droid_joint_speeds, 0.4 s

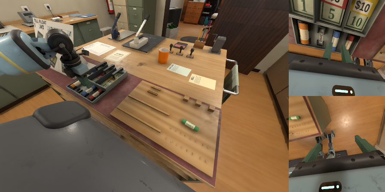R joints 25 127 37 126 137 -90 49, 322 -288 258, 0 0 -100, 0 -100 0, 110. L joints 127 97 -90 119 -87 97 24, 352 498 62, 0 0 -100, 3 -100 0, 28. Torso joints 383. Base. Head 32 49. Camera 189 41 402, 56 35 -75, 52 -85 0

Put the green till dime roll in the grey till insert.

[0.00, 0.00, 0.00, 0.00, 0.00, 0.00, 0.00, 0.00, -0.05, -0.23, 0.08, 0.25, 0.07, -0.02, 0.86, 0.74, 0.000, 0.000, 0.000, 0.000, 0.00, 0.00]
